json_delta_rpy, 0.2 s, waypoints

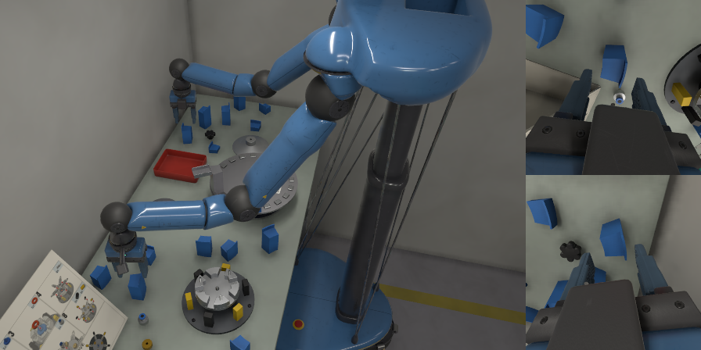R 652 -231 108, 0 0 -100, 97 24 0, 56. L 537 486 113, 0 0 -100, -97 -23 0, 56. Base. Camera 35 1120 1159, 16 -72 -68, -97 -23 2

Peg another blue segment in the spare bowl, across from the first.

{"right": {"position": {"x": 1.2, "y": 0.0, "z": -26.4}}, "left": {"position": {"x": 0.2, "y": -0.9, "z": -27.4}}, "base": {"forward": 0.1, "left": 0.0, "turn_left": 0.0}}
